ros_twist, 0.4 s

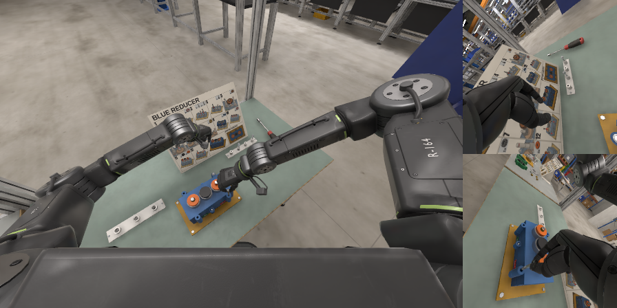R 327 13 1018, 0 -1 -100, -10 99 -1, 1, tips 14 29 105, 13 48 106, 5 38 54, -9 35 48, -18 35 44. L 518 103 1042, 0 0 -100, -92 40 0, 12, tips 13 -22 104, 13 -57 106, 5 -36 62, -8 -34 56, -18 -33 50. Base. Head 0 56. Camera 126 1 1548, 56 0 -83, 0 -100 0

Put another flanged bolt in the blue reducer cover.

right_twist: {linear: {x: 0.008, y: -0.004, z: -0.032}, angular: {x: 0.14, y: -0.02, z: 0.00}}
right_gripper: {position: 0.000}
right_thumb: {thumb_x: 0.000, thumb_y: 0.000, thumb_z: 0.000}
right_index: {index_x: 0.000, index_y: 0.000, index_z: 0.000}
right_middle: {middle_x: 0.000, middle_y: 0.000, middle_z: 0.000}
right_ring: {ring_x: 0.000, ring_y: 0.000, ring_z: 0.000}
right_little: {little_x: 0.000, little_y: 0.000, little_z: 0.000}
left_twist: {linear: {x: 0.000, y: 0.000, z: 0.000}, angular: {x: 0.00, y: 0.00, z: 0.00}}
left_gripper: {position: 0.012}
left_thumb: {thumb_x: 0.000, thumb_y: 0.000, thumb_z: 0.000}
left_index: {index_x: 0.000, index_y: 0.000, index_z: 0.000}
left_middle: {middle_x: 0.000, middle_y: 0.000, middle_z: 0.000}
left_ring: {ring_x: 0.000, ring_y: 0.000, ring_z: 0.000}
left_little: {little_x: 0.000, little_y: 0.000, little_z: 0.000}
cmd_vel: {linear: {x: 0.000, y: 0.000}, angular: {z: 0.000}}
head: {pan: 0.00, tilt: 0.00}
